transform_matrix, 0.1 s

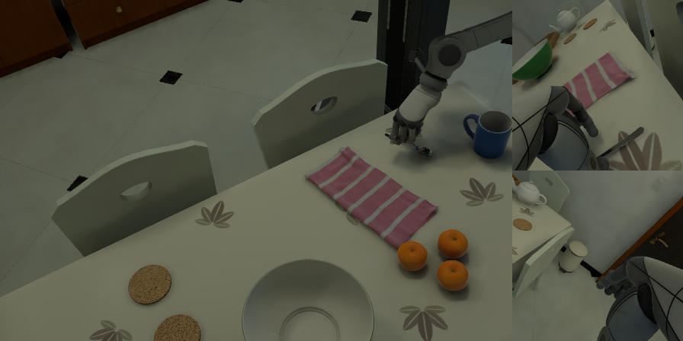R 552 103 401, 0 0 -100, 100 0 0, 104, tips 9 -10 133, 25 112 135, 7 113 135, -11 113 131. L 303 524 30, 0 0 -100, -96 -29 0, 17, tips 16 -27 123, 17 -74 124, 7 -47 80, -11 -43 71. Camera 956 1273 1057, -20 -63 -75, -89 45 -13
right matrix: 0.000 1.000 -0.002 0.552 1.000 0.000 -0.001 0.103 -0.001 -0.002 -1.000 0.401; gripper: 0.104; thumb: 0.009 -0.010 0.133; index: 0.025 0.112 0.135; middle: 0.007 0.113 0.135; ring: -0.011 0.113 0.131
left matrix: 0.286 -0.958 0.000 0.303 -0.958 -0.286 0.002 0.524 -0.002 0.000 -1.000 0.030; gripper: 0.017; thumb: 0.016 -0.027 0.123; index: 0.017 -0.074 0.124; middle: 0.007 -0.047 0.080; ring: -0.011 -0.043 0.071

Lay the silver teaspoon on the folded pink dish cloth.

right matrix: 0.000 1.000 -0.002 0.553 1.000 0.000 0.000 0.104 0.000 -0.002 -1.000 0.401
left matrix: 0.287 -0.958 0.000 0.303 -0.958 -0.287 0.002 0.524 -0.001 -0.001 -1.000 0.012; index: 0.017 -0.074 0.123
